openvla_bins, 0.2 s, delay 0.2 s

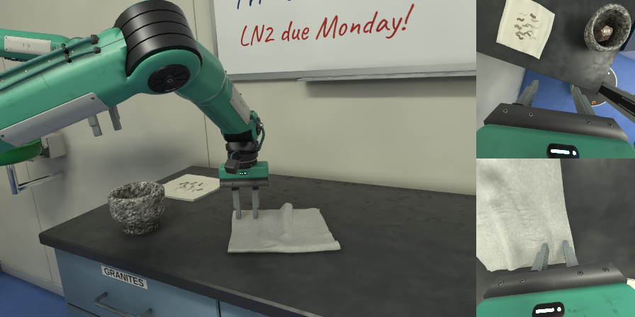R 21 129 923, 7 96 26, -99 5 10, 29. L -355 -81 1061, 24 95 18, -37 26 -89, 70. Camera 1228, -8 -96 -26

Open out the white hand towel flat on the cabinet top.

123 126 133 128 128 128 67 128 128 128 128 128 128 162
